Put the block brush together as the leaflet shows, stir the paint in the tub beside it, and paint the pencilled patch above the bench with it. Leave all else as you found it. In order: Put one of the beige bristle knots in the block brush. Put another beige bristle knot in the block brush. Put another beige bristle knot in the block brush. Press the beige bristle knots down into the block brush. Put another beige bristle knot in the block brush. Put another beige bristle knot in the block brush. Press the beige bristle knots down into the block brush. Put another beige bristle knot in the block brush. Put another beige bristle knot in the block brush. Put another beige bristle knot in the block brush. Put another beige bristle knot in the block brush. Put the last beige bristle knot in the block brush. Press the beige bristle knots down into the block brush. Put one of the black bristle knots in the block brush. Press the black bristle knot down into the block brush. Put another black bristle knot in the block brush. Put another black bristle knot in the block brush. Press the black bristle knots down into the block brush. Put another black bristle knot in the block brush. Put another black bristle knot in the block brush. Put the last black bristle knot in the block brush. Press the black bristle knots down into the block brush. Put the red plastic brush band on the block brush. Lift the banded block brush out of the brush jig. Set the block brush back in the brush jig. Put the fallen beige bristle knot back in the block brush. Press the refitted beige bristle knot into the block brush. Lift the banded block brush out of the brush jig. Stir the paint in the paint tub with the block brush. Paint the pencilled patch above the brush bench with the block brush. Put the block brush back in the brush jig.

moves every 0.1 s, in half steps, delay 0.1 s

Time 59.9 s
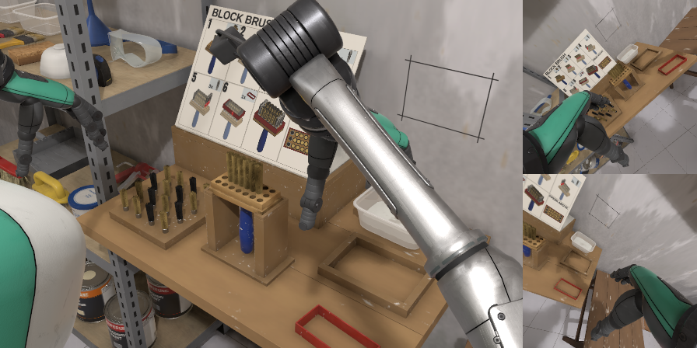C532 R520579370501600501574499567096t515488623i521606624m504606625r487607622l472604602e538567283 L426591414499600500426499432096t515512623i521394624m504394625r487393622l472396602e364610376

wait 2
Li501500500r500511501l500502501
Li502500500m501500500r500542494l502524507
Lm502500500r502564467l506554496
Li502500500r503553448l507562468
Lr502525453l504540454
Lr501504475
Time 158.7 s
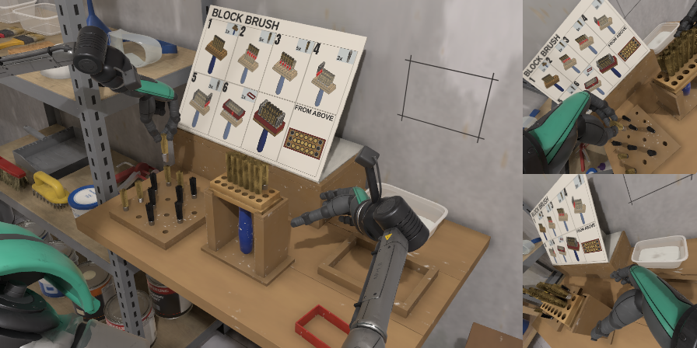C532 R520634440421547540552517584096t515488623i521606624m504606625r488607622l472604602e509615324 L449616478499600505419502441005t515464624i524443626m506445625r490458556l478458551e346585463

L525460446504536501500
L527466444504536501500
L529472444504534501500
L533474443506534501500e529486502
L535478445506536501500
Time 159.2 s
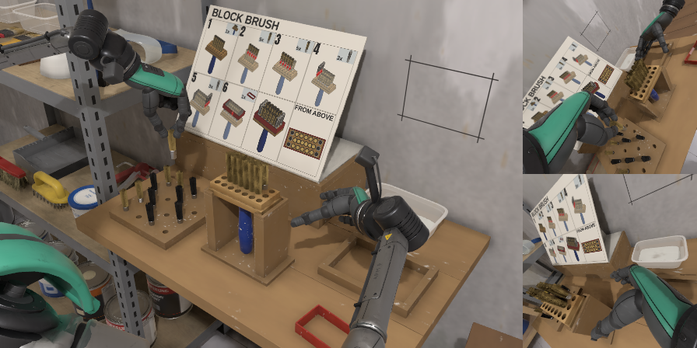C532 R520634440421547540552517584096t515488623i521606624m504606625r487607622l472604602e509615324 L456608465500600510406503466005t515464624i524443626m506445625r490458556l478458551e350583464

L535482445504536501500
L537486447504534501500
L542492448506534501500
L544498450506536501500
L549506457504536501500
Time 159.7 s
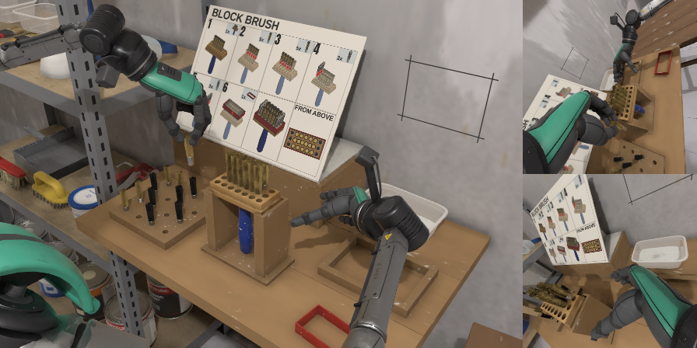C532 R520634440421547540552517584096t515488623i521606624m504606625r488607622l472604602e509615324 L466604451502599515400502498005t515464624i524443626m506445625r490458556l478458551e361581464

L550514467504534501500e548502494
L545526486504532501500t499490497i498508497r500499500
L537530505506528499500
L522530517504518499500
L509522519
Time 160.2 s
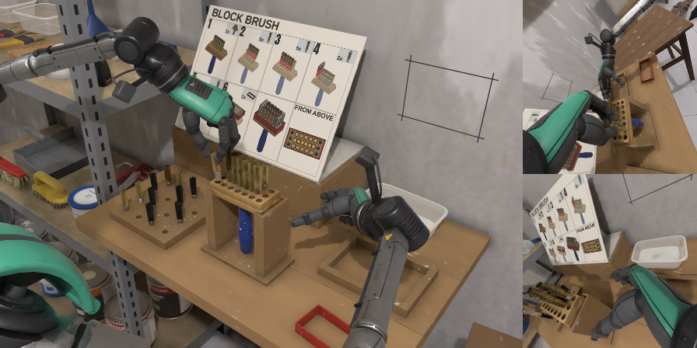C532 R520634440421547540552517584096t515488623i521606624m504606625r488607622l472604602e509615324 L477610447505598519404500527005t514464625i524443626m506445625r490457556l478458551e372583462

L502514516
L501508510
hold
hold
hold
L500500500
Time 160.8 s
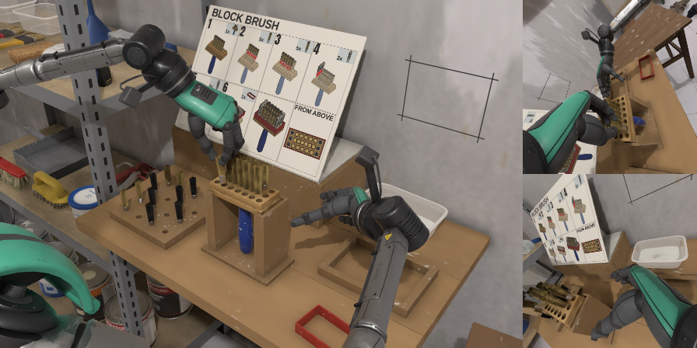C532 R520634440421547540552517584096t515488623i521606624m504606625r488607622l472604602e509615324 L478613450505598519404500528005t514464625i524443626m506445625r490457556l478458551e373585462

L502502500
L502506500
L502510502
L500510502
L500508500t501489496
L500506500
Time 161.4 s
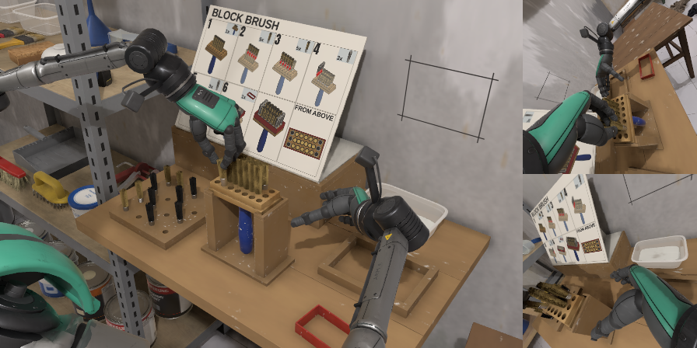C532 R520634440421547540552517584096t515488623i521606624m504606625r488607622l472604602e509615324 L479615450505598519404500528005t514464625i524443626m506445625r490457556l478458551e373586462

hold
hold
L498502500
hold
hold
